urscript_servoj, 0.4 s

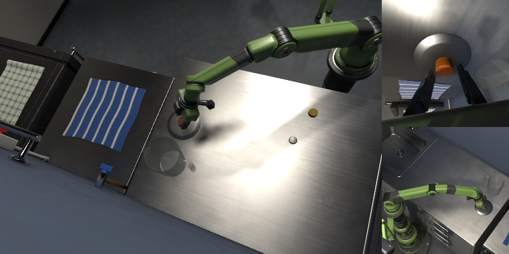R joints 7 63 43 -15 58 -16, 665 -75 33, 40 -4 -91, 10 99 0, 49. Camera 623 371 977, 2 -40 -92, -90 40 -19
servoj([0.1135, 1.0980, 0.7528, -0.2680, 1.0185, -0.2844])
rq_move(136)

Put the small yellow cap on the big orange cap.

servoj([0.0543, 0.7837, 1.3071, -0.2856, 0.7400, 0.0069])
